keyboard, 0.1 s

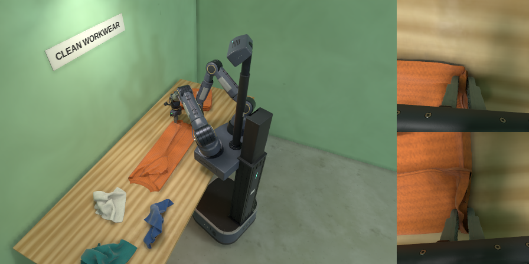R -12 1370 1535, -4 100 -7, 42 8 90, 14. L -192 1368 1620, -3 100 -7, 43 7 90, 14. Base. Camera 2184, 0 68 73, 100 1 0

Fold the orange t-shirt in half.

R> s1 x3 L> a1 s1 x3
